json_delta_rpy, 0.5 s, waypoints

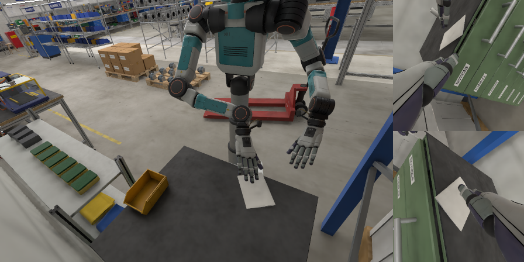R 358 174 1015, 15 -17 -97, 73 69 0, 26, tips 56 104 74, 27 140 93, 5 150 97, -17 141 93, -39 121 81. L 185 384 1008, 5 23 -97, -96 27 1, 26, tips 56 -104 74, 27 -140 92, 4 -150 97, -18 -142 93, -39 -121 80. Camera 873 361 1643, -61 -49 -62, -55 83 -12

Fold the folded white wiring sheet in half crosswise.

{"right": {"position": {"x": -34.2, "y": 46.3, "z": -12.8}, "rotation": {"roll": -0.2, "pitch": -0.5, "yaw": -20.5}, "grip": 0.27, "thumb": {"thumb_x": 0.0, "thumb_y": 0.3, "thumb_z": 0.1}, "index": {"index_x": -0.3, "index_y": -0.4, "index_z": 0.0}, "middle": {"middle_x": -0.7, "middle_y": -0.3, "middle_z": 0.4}, "ring": {"ring_x": -0.5, "ring_y": -0.7, "ring_z": -0.2}, "little": {"little_x": 0.2, "little_y": -0.6, "little_z": 0.3}}, "left": {"position": {"x": -0.1, "y": 0.0, "z": 0.0}, "thumb": {"thumb_x": 0.0, "thumb_y": 0.1, "thumb_z": 0.1}, "index": {"index_x": 0.1, "index_y": 0.6, "index_z": 0.5}, "middle": {"middle_x": -0.1, "middle_y": -0.8, "middle_z": -0.7}, "ring": {"ring_x": 0.1, "ring_y": 0.4, "ring_z": -0.5}, "little": {"little_x": 0.0, "little_y": -0.2, "little_z": 0.0}}}
